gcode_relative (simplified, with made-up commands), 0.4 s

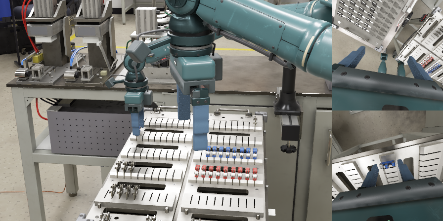R 552 -493 837, 0 1 -100, -32 -95 0, 50. L 531 174 1118, 0 0 -100, 0 -100 0, 110. Base. Camera 681 889 1432, -14 -92 -37, -99 16 -2

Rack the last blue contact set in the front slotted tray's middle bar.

T1 G91 G1 X1.8 Y-0.6 Z-2.1
